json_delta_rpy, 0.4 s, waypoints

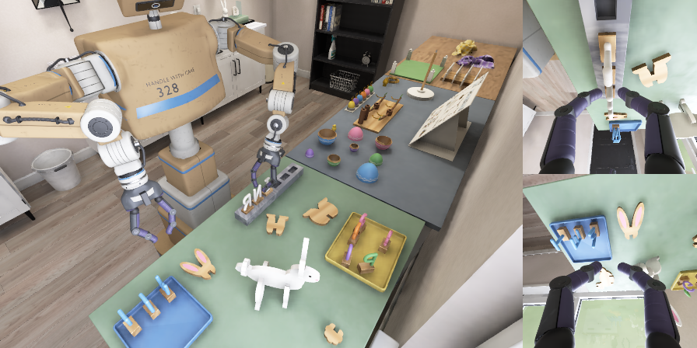R 417 -373 978, 33 -7 -94, 18 98 -1, 23, tips 0 -20 146, 0 19 147. L 425 12 858, 0 -43 -90, 100 0 0, 23, tips 0 20 146, 0 -19 147. Base. Camera 893 -522 1547, -49 57 -66, 77 64 -2

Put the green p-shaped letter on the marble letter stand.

{"right": {"position": {"x": 2.9, "y": -7.4, "z": 0.7}, "rotation": {"roll": -0.4, "pitch": -0.2, "yaw": -0.8}, "grip": 0.19, "thumb": {"thumb_x": 0.0, "thumb_y": -0.5, "thumb_z": 0.1}, "index": {"index_x": 0.0, "index_y": 0.3, "index_z": 0.0}}, "left": {"position": {"x": -4.2, "y": 13.7, "z": 34.8}, "rotation": {"roll": 1.4, "pitch": -1.3, "yaw": 0.3}, "thumb": {"thumb_x": 0.0, "thumb_y": 0.7, "thumb_z": 0.0}, "index": {"index_x": 0.0, "index_y": -0.7, "index_z": 0.0}}, "base": {"forward": 0.0, "left": -0.1, "turn_left": 0.0}}
